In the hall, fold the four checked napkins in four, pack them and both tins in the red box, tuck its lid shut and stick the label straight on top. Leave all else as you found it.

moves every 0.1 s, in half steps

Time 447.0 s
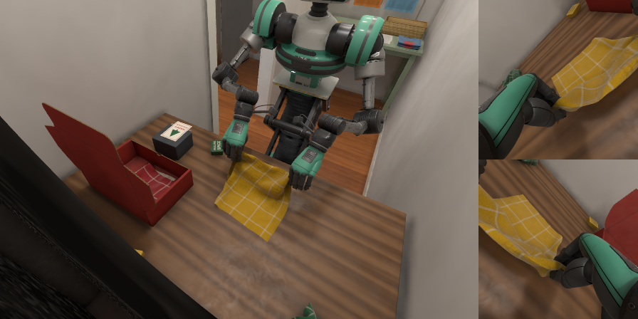C545 R505653404498600494468493405000t514536625i521550625m504549626r488547622l472549609e488626510 L550653377495600495567507574000t514461625i522449626m503452626r487453622l472451610e633637443

hold
hold
hold
hold
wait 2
R506482515 L511482512498502501500
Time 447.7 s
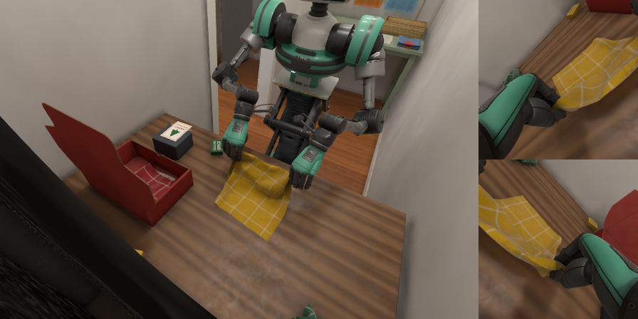C545 R505653404498600494468493405000t514536625i521550625m504549626r488547622l472549609e488626510 L550653377495600495567506574000t514461625i522449626m503452626r487453622l472451610e633637443

R510466529500498500500 L520466522
R512456535498498501500 L526456528498502501500
R512456535498498501500 L526456528500502500500
R512458535500498500500e481490515 L525458526500504500500
R511460534500496500500 L525460526
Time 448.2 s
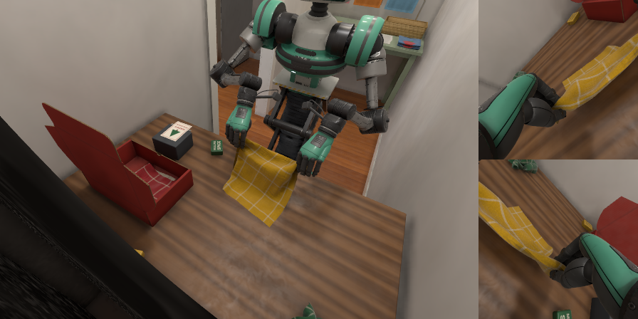C545 R508643413497600492470492405000t514536625i521550625m504549626r488547622l472549609e484625514 L557643384494600494569508572000t514461625i522449626m503452626r487454622l472451610e639636444

R511458534 L525458526500502500500
R512460535500498500500 L524460527500502500500
R514466539500498500500 L526466531500502500500
R518472541500498500500 L528472537500504500500
R522476543500496500500 L527474540
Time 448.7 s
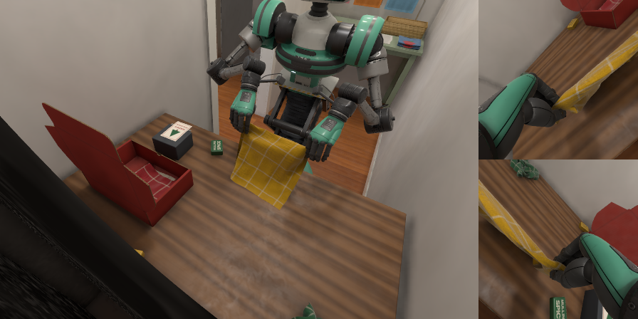C545 R511633422497600491472491405000t514536625i521550625m504549626r488547622l472549609e481624518 L563633392494600494570509570000t514461625i522449626m503452626r487454622l472451610e644636445

R522476543 L527476540500502500500
R521476541500498500500 L526476538498502501500
R521476541500498500500 L527478540
R522476543500498500500 L527476540500504500500
R520478540500498500500 L525478536
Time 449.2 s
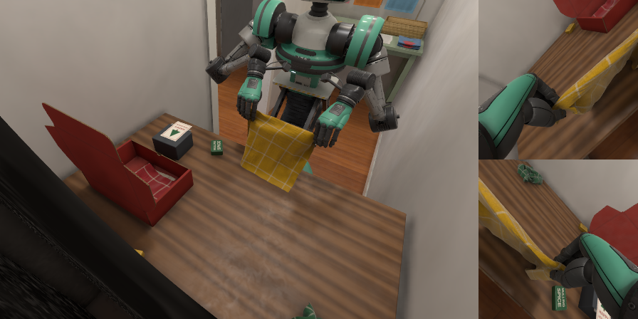C545 R517627434497599490474490404000t514536625i521550625m504549626r488547622l472549609e479624521 L570627402493599492572511569000t514461625i522449626m503452626r487454622l472451610e650636448

R513486525500498500500 L517486522
hold
hold
L499500498
hold
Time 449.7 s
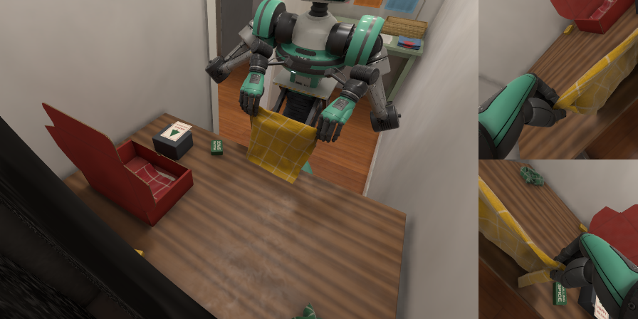C545 R518625437497599490475490404000t514536625i521550625m504549626r488547622l472549609e479624522 L573625405493599493572510568000t514461625i522449626m503452626r487454622l472451610e652636449

B498500500
B488499501
B473498501
B461498502
B459498502
